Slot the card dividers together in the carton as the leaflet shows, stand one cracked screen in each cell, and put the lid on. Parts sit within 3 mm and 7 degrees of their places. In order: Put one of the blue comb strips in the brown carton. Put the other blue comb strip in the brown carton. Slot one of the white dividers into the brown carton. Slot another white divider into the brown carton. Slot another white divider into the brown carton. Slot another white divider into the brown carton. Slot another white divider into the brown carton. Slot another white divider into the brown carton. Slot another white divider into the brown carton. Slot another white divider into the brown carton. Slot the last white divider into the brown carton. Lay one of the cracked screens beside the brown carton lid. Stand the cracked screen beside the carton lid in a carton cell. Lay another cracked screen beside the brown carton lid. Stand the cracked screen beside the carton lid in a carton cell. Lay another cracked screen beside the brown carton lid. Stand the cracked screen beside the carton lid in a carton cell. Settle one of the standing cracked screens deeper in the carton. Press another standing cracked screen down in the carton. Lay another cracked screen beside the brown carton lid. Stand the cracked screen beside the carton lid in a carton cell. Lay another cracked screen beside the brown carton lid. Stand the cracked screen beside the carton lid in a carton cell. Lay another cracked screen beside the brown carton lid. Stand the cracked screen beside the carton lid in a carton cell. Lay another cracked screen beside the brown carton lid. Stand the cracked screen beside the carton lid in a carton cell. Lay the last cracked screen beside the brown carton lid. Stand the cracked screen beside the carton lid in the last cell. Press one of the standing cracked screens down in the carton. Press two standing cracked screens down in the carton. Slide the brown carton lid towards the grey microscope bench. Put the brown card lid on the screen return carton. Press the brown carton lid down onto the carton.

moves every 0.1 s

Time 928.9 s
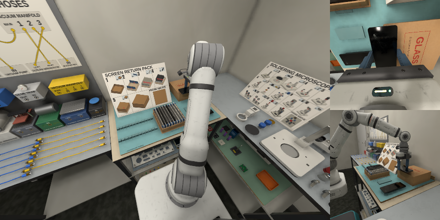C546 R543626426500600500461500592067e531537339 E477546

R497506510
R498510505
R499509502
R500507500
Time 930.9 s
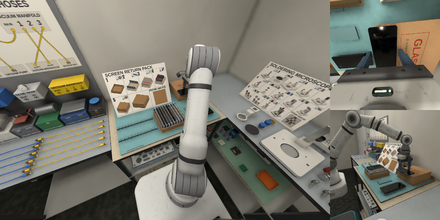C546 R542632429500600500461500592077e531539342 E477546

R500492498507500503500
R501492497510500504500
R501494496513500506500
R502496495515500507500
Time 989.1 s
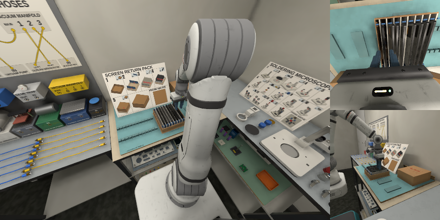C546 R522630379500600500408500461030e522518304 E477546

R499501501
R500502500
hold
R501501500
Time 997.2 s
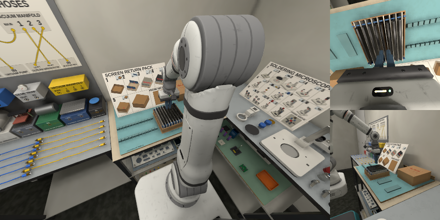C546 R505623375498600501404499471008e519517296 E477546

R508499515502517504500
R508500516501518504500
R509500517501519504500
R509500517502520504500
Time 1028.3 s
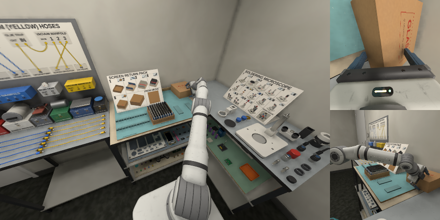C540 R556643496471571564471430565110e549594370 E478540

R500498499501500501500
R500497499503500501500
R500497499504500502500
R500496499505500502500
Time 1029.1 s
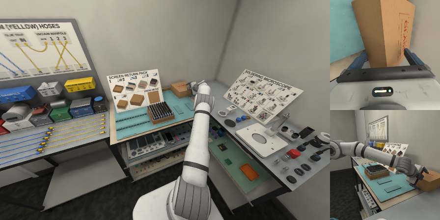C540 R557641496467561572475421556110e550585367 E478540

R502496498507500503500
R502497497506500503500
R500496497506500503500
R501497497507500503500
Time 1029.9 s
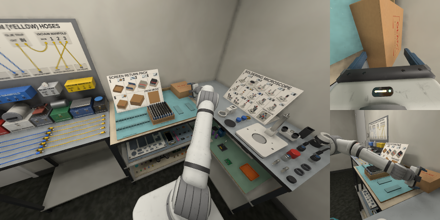C540 R558638493462544581482410540110e552579364 E478540

R502498497507500503500
R501497497506500503500
R501498498506500502500
R500498498505500502500
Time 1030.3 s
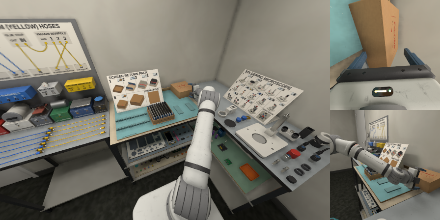C540 R558637492461536585486407533110e553578363 E478540

R501499498504500502500
R501499498503500502500
R500499498502500501500
R500499499
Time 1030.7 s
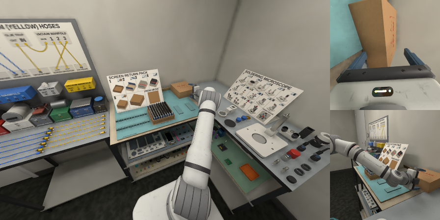C540 R558637492460530587488405528110e554578363 E478540

hold
hold
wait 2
R501500497 B502500500
R502500494 B506500500
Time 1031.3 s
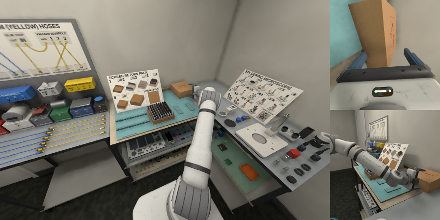C540 R559637491460530587488405527110e554578363 E478540

R503500492 B509500500
R504500490 B511500500
R505499489 B512500500
R504500491 B510500500
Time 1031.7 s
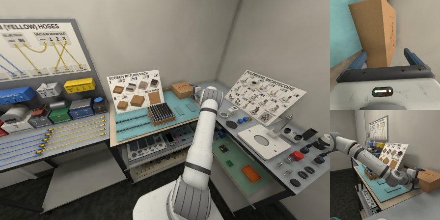C540 R560637487460530587488405527110e555575361 E478540

R502500495 B507500500
R501499497
hold
hold
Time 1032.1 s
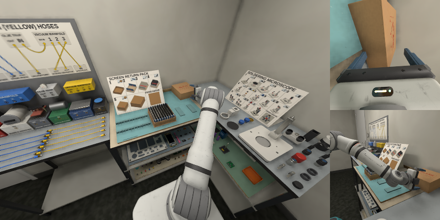C540 R561637486460530587488405527110e555574360 E478540

hold
R500500500499500499500
R500501501498500499500
R499501502496500498500
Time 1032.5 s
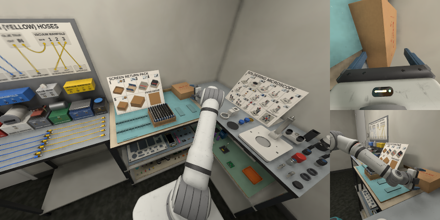C540 R561637486460531586487405529110e555574360 E478540

R498503503494500498500
R498502503492499497500
R498504503491500496500
R499504503491500496500
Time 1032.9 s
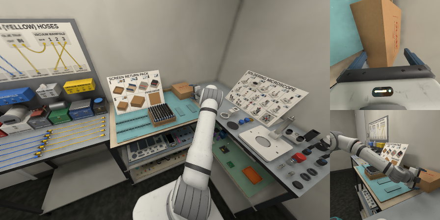C540 R560639487461542582483409538110e554574361 E478540

R498503503492500496500
R499504503492500496500
R498504504491500496500
R498504504491500496500
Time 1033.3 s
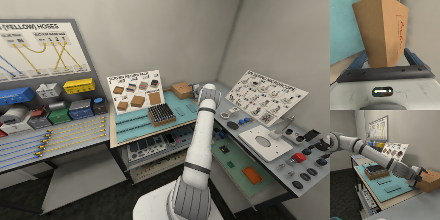C540 R559640489464554576478416549110e552576362 E478540

R499504503491500496500
R499505503492500496500
R499504503492500496500
R499504503492500496500
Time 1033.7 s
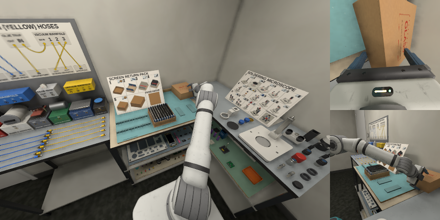C540 R559642490467564569473423559110e551580364 E478540

R499504503493500497500
R499503502495500498500
R500502501497500498500
hold
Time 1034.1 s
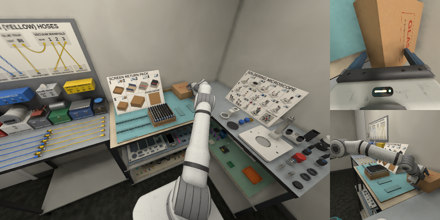C540 R559643491470571564471429564110e550584366 E478540

hold
hold
R500501500
R499502501
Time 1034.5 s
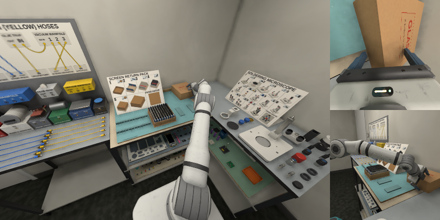C540 R559644491470571564470430564110e550584367 E478540

hold
R498500502
R498500502
R499500503
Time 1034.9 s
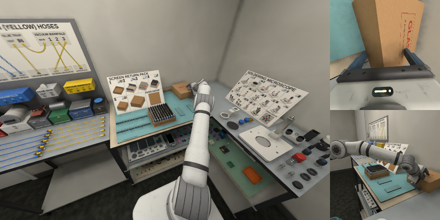C540 R558644492470571564470430565110e550585367 E478540

R499500503
hold
R498500503
hold
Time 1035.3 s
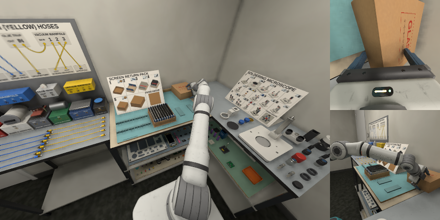C540 R558644493470571564470430565110e549587368 E478540

R499500502500500500500
hold
hold
hold
R500500501
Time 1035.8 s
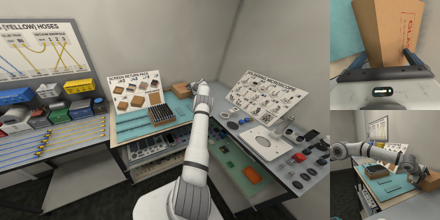C540 R557644493470571563470430565110e549588368 E478540

R500500502
R499500502
R499500503
R498500503
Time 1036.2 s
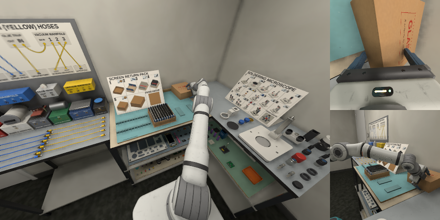C540 R557644493470572563470430565110e549589368 E478540

R498500503
R498500503
hold
hold
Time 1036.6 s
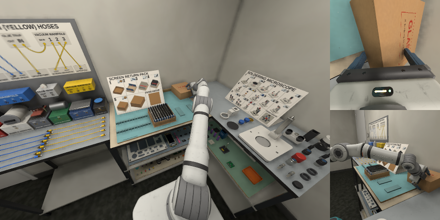C540 R557644494470572563470430565110e549590369 E478540

R499499502502500501500
hold
R499499501503500502500
R500498500504501502500
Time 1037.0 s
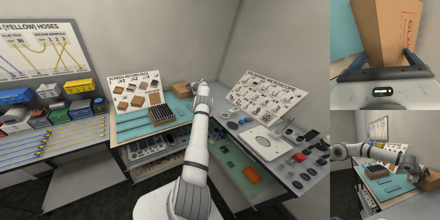C540 R557644494469570564471429564110e549589368 E478540

R500498499505500502500
R500498499505500502500
R501498499504500502500
R501498498504500502500
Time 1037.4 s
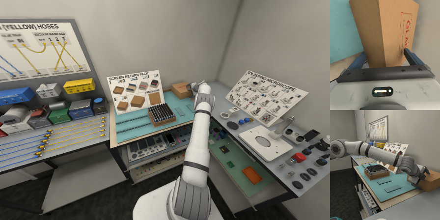C540 R557643493468565569473424559110e550584367 E478540

R501497498505500502500
R501497498505500502500
R501497498505500502500
R501498497505500503500
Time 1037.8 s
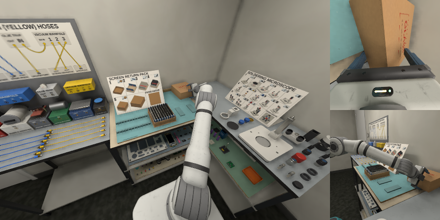C540 R558642492466559573476419553110e551581365 E478540

R501498497505500503500
R501498498505500502500
R501497498505500502500
R501498497505500502500
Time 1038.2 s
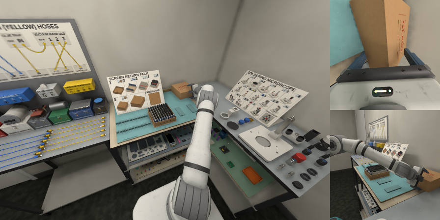C540 R558641491464552577478414547110e552579364 E478540

R501498497505500502500
R501498498505500502500
R501498498505500503500
R502498498505500503500
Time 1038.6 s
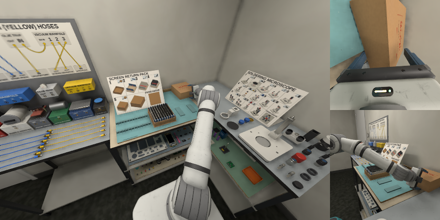C540 R559641491462545581482411541110e553578363 E478540

R501498498505500502500
R501498497505500502500
R501498497505500502500
R501498497505500503500
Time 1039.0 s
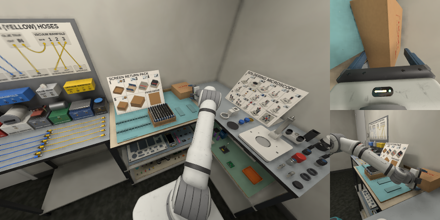C540 R559640490461538584484407535110e554577362 E478540

R501498498505500503500
R501498498505500502500
R502499498504500502500
R502498498504500502500
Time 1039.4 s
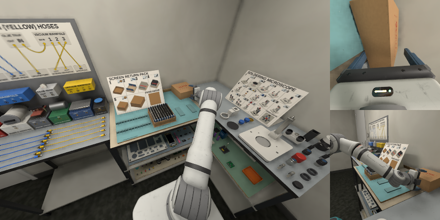C540 R560639489460532586487405529110e555577362 E478540

R501499498503500501500
R500499498502500501500
hold
hold
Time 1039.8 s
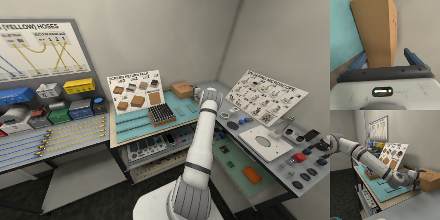C540 R560639488459528587489404526110e555577362 E478540

hold
R500500500500500500495
hold
R500500499501500500500
hold
R501499498501500500495
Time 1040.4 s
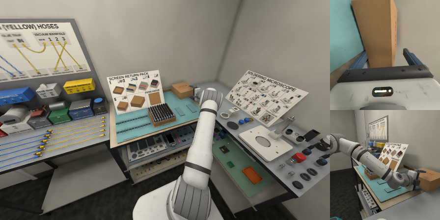C540 R560639488459528587489404525105e555577362 E478540

hold
R500499498501500501495
R500500499
R500500499500500500495
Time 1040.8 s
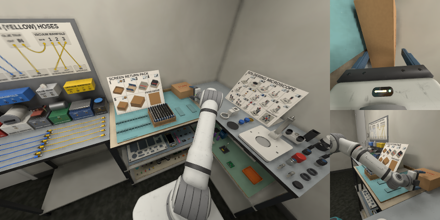C540 R560639487459526587490404524095e555577362 E478540

R501500499500499500500
R500499498501499500495
hold
R500499499500500500495
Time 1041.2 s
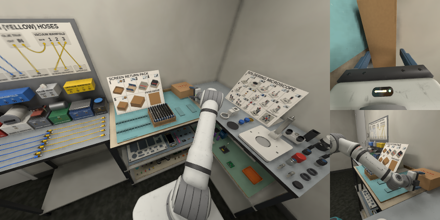C540 R560639487459526587489403524085e556577361 E478540

hold
R500500500
hold
hold
R500500500500500500495
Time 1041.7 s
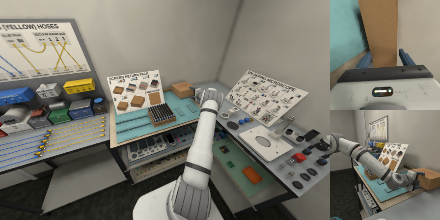C540 R560639487459526587489403524076e556577361 E478540

hold
R500499500500500500495
R500499500
R500499500501500500495
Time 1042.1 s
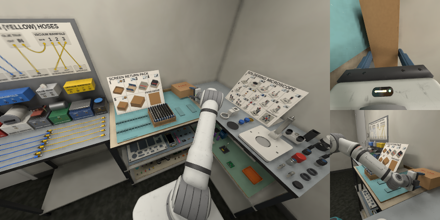C540 R560639487459526587489404524074e556577361 E478540

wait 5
R500499500
hold
hold
R500499498
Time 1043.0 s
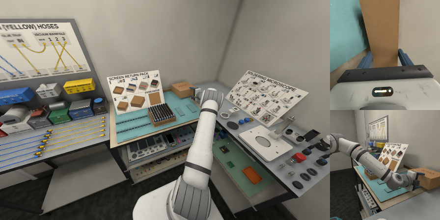C540 R560639487459526587489403523074e556577361 E478540

R501499496501501501500
R502499495502501501500
R502500495502500501500
R502500495502500501500
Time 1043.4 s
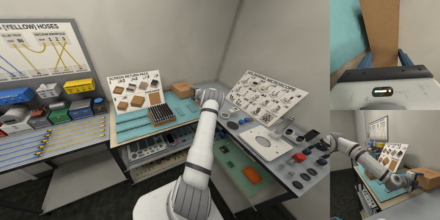C540 R561639485459524588490403521074e556576361 E478540

R502499494502500501500
R501499494502500501500
R501499495
hold
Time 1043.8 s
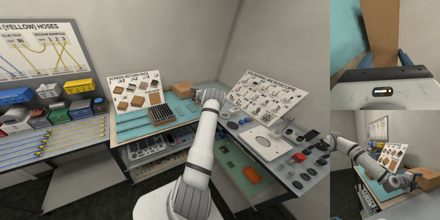C540 R561639483459521589491402519074e556575360 E478540

hold
R500500500
hold
B499500500
B491500500
B477500500
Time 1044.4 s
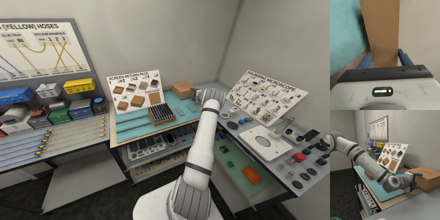C540 R561639483459521589491402520074e557574359 E478540

B464500500
B459500500
B462500500
B471500500
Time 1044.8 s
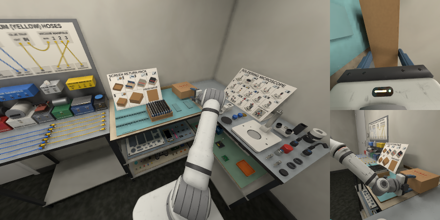C540 R561639483459521589491402519074e557574359 E478540

hold
hold
hold
hold
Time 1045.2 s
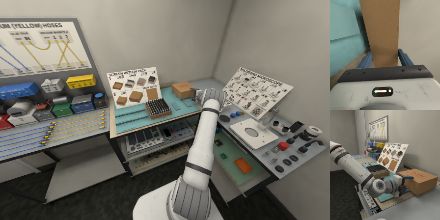C540 R561639483459521589491402520074e557574360 E478540

hold
hold
R500499500
R500494500e500494500
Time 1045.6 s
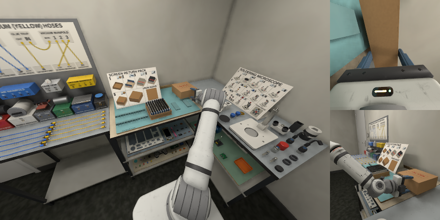C540 R561639483459521589491402520074e557574360 E478540

R500486500e500486500
R500477500e500478500
R500472499e500475499
R500472500e500474498
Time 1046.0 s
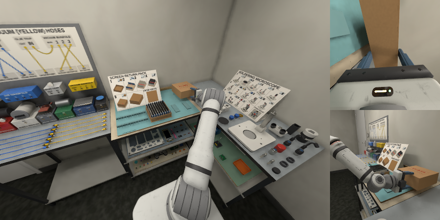C540 R561638483459521589491402519074e556574360 E478540

R500475500e500476499
R500479500e500478500
R500485500e501482502
hold
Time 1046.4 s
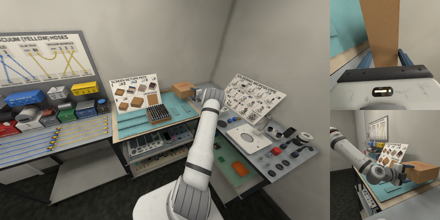C540 R561638483459521589491402520074e556574360 E478540

R500498500
hold
hold
hold
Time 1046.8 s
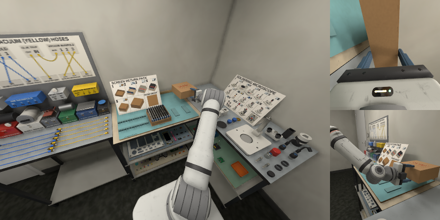C540 R561639483459521589491402520074e557575360 E478540

R500499498
R498499496
R497499493
R496499491
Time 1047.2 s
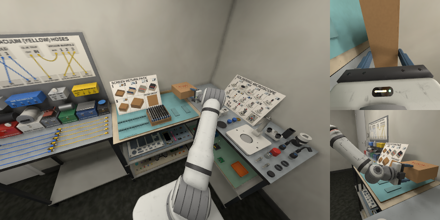C540 R561639481459521589491402519074e556573359 E478540

R495499488
R493499487
R492499484
R491499482
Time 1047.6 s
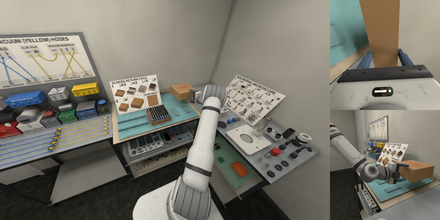C540 R558639475459521589491402519074e555568357 E478540

R490498480
R488499478500501500500
R487499476
R487498474
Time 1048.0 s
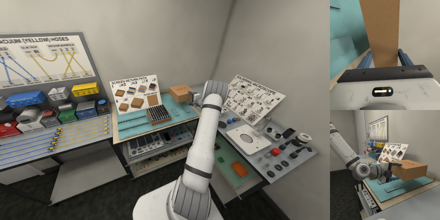C540 R553638466460521589491402520074e553561353 E478540

R486498474
R484499474
R483499475
R483500475500500501500
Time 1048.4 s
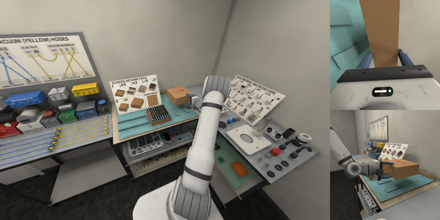C540 R547638455460521589491402520074e550554349 E478540

R483499476
R482499476500501500500
R481499477
R480500478
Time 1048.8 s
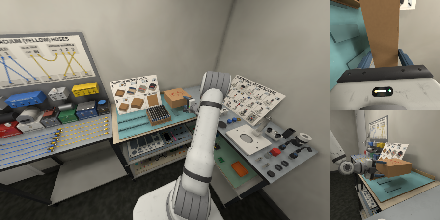C540 R539638445461521590492402520074e546549345 E478540

R479500478
R478500478
R477499479501500501500
R477499480
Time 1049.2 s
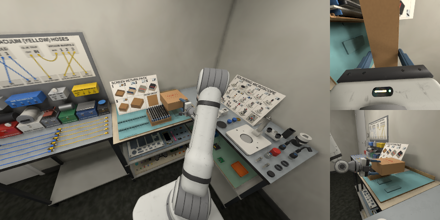C540 R530638436461521590493402519074e542544342 E478540

R477499481
R476499482500500500500
R475500483
R474500484
